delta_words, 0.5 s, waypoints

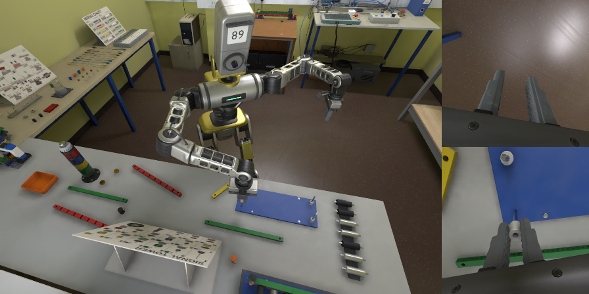R 62 809 424, 0 100 -1, 99 0 -15, 15. L 544 738 869, 0 100 0, 15 0 99, 29. Base. Camera 1665, -3 74 67, 100 4 0

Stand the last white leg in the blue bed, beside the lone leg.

R down 51 close 15 L right 0 B500500500
